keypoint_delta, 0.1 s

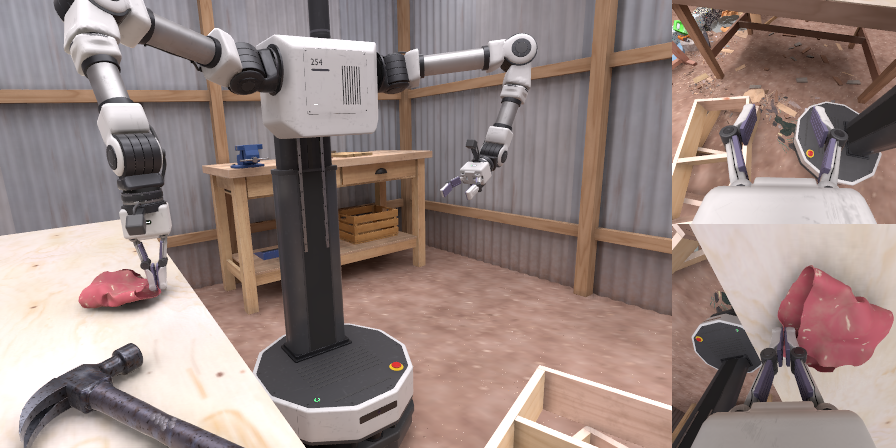R -327 233 670, 1 100 1, -95 1 -32, 2. L 332 183 1137, -69 43 -59, -65 0 76, 70. Camera 1035, -1 22 98, 100 6 0

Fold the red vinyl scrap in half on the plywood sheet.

R511502504460500486469495489 L500500500
